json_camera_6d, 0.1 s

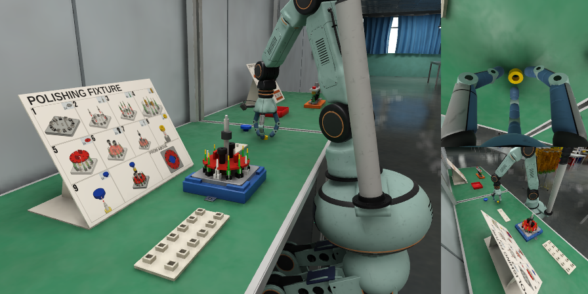R 179 -53 1313, 1 96 29, 37 -27 89, 42, tips 0 -29 147, 25 14 147, -25 14 147. Base. Camera 347, 0 -96 -29
{"arm": {"position": [0.179, -0.053, 1.313], "rotation": [-0.927, -0.102, 0.361, 0.375, -0.270, 0.887], "gripper": 0.042, "thumb": [0.000, -0.029, 0.147], "index": [0.025, 0.014, 0.147], "middle": [-0.025, 0.014, 0.147]}, "base": [0.000, 0.000, 0.000]}

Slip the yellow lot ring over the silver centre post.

{"arm": {"position": [0.179, -0.047, 1.314], "rotation": [-0.927, -0.103, 0.361, 0.375, -0.270, 0.887], "gripper": 0.042, "thumb": [0.000, -0.029, 0.147], "index": [0.025, 0.014, 0.147], "middle": [-0.026, 0.014, 0.147]}, "base": [0.000, 0.000, 0.000]}
